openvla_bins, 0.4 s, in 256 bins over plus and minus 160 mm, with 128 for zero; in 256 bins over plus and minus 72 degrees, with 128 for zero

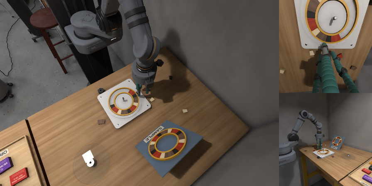R 14 -12 718, -3 46 89, -98 -17 6, 36. Base. Camera 681, 2 -46 -89

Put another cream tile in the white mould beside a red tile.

139 127 129 127 150 171 73 128 128 128
